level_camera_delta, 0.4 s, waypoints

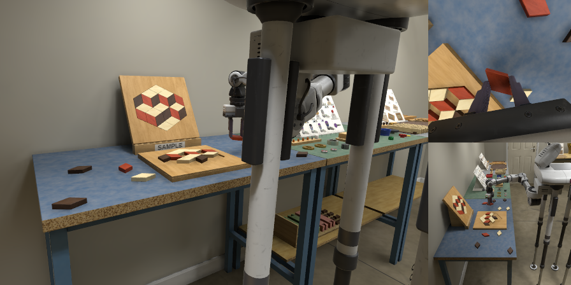R 98 215 1146, 0 100 1, 98 0 20, 37. Base. Camera 300, 1 21 98, 100 -2 0

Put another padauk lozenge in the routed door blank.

R395500378500477500490
